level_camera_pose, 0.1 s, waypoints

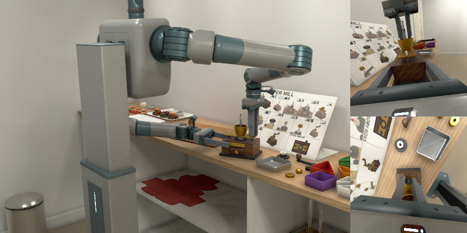R 337 496 1810, 0 100 0, -63 0 -78, 24. L 243 549 1862, 87 9 -48, -48 0 -88, 100. Base. Camera 607, -1 22 98, 100 3 0
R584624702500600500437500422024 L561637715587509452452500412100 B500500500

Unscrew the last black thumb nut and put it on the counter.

R585624703500600500530500405010 L561637716588509453453500412090
